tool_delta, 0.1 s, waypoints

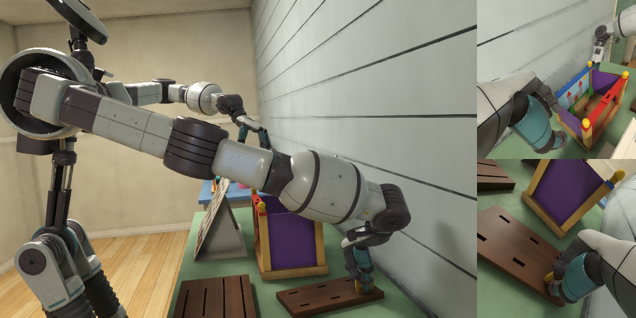R 283 451 938, 10 99 3, -28 0 96, 2, tips 21 46 153, 30 67 155, 5 68 154. L 41 151 1443, -12 96 -27, -91 0 41, 38, tips 21 -29 153, 30 -87 154, 6 -87 155. Base. Camera 1252, -1 11 99, 100 9 0

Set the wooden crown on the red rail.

R500500499500500501498t501511497i500492497m500497499 L500500499500500499501t500500500i500500500m500500500 B500500500
